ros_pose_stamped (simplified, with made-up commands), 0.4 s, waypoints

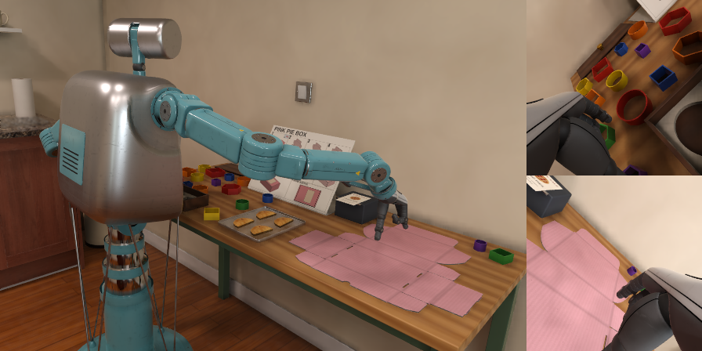R 440 -701 117, 5 -7 -100, 99 -13 5, 72, tips 15 -12 123, 15 106 124, 6 44 75. L 304 368 83, -8 0 -100, -100 0 8, 72, tips 15 12 123, 15 -106 124, 6 -44 75. Base. Camera -551 -1222 562, 66 69 -28, 73 -68 4
right_pose: {position: {x: 0.4404, y: -0.7005, z: 0.1174}, orientation: {x: 0.752, y: 0.658, z: -0.007, w: 0.043}}
right_gripper: {position: 0.0718}
right_thumb: {thumb_x: 0.0151, thumb_y: -0.0122, thumb_z: 0.1230}
right_index: {index_x: 0.0155, index_y: 0.1056, index_z: 0.1238}
right_middle: {middle_x: 0.0061, middle_y: 0.0436, middle_z: 0.0746}
left_pose: {position: {x: 0.3042, y: 0.3677, z: 0.0832}, orientation: {x: 0.707, y: -0.706, z: -0.029, w: 0.029}}
left_gripper: {position: 0.0719}
left_thumb: {thumb_x: 0.0151, thumb_y: 0.0123, thumb_z: 0.1230}
left_index: {index_x: 0.0155, index_y: -0.1055, index_z: 0.1238}
left_middle: {middle_x: 0.0061, middle_y: -0.0436, middle_z: 0.0746}
base: {forward: 0.0000, left: 0.0000, turn_left: 0.000}

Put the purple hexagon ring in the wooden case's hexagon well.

right_pose: {position: {x: 0.4599, y: -0.6885, z: 0.0817}, orientation: {x: 0.740, y: 0.672, z: -0.004, w: 0.017}}
right_gripper: {position: 0.0716}
right_thumb: {thumb_x: 0.0150, thumb_y: -0.0119, thumb_z: 0.1231}
right_index: {index_x: 0.0155, index_y: 0.1056, index_z: 0.1241}
right_middle: {middle_x: 0.0060, middle_y: 0.0436, middle_z: 0.0750}
left_pose: {position: {x: 0.3045, y: 0.3677, z: 0.0833}, orientation: {x: 0.707, y: -0.706, z: -0.029, w: 0.029}}
left_gripper: {position: 0.0717}
left_thumb: {thumb_x: 0.0152, thumb_y: 0.0120, thumb_z: 0.1231}
left_index: {index_x: 0.0155, index_y: -0.1057, index_z: 0.1241}
left_middle: {middle_x: 0.0060, middle_y: -0.0436, middle_z: 0.0750}
